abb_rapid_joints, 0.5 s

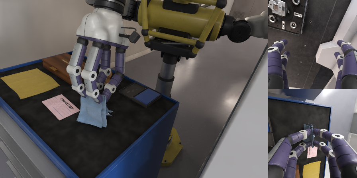R joints 111 16 -97 78 92 -80 74, 874 -55 102, 37 5 -93, 91 -22 35, 0, tips 29 -13 233, 29 13 232, -29 13 232, -29 -13 232. L joints 2 114 3 87 -66 95 -91, 517 867 134, 0 0 -100, 0 -100 0, 202, tips 29 117 235, 29 -117 234, -29 -117 234, -29 117 234. Torso joints 547. Camera 1250 206 417, -79 -29 -54, -40 91 10
T_ROB_R: MoveAbsJ [110.5,16.4,-96.8,77.8,91.5,-80.2,73.8], vmax, fine, tool0;
T_ROB_R: g_MoveTo 0.4;
T_ROB_R: Set_thumb [29.5,-13.3,232.5];
T_ROB_R: Set_index [29.5,12.7,231.6];
T_ROB_R: Set_middle [-29.5,12.7,232.0];
T_ROB_R: Set_ring [-29.5,-12.7,231.6];
T_ROB_L: MoveAbsJ [1.8,113.9,2.6,87.3,-66.4,95.2,-91.5], vmax, fine, tool0;
T_ROB_L: g_MoveTo 201.7;
T_ROB_L: Set_thumb [29.5,116.9,234.5];
T_ROB_L: Set_index [29.5,-116.9,234.5];
T_ROB_L: Set_middle [-29.5,-116.9,234.5];
T_ROB_L: Set_ring [-29.5,116.9,234.5];
Set_torso [547.3];

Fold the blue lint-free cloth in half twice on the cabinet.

T_ROB_R: MoveAbsJ [108.2,12.0,-93.3,56.9,97.6,-82.1,57.8], vmax, fine, tool0;
T_ROB_R: g_MoveTo 0.0;
T_ROB_R: Set_thumb [29.4,7.6,222.5];
T_ROB_R: Set_index [29.5,-16.4,217.4];
T_ROB_R: Set_middle [-29.5,-16.6,217.6];
T_ROB_R: Set_ring [-29.5,16.0,217.5];
T_ROB_L: MoveAbsJ [2.1,113.7,2.4,87.3,-66.5,95.2,-91.5], vmax, fine, tool0;
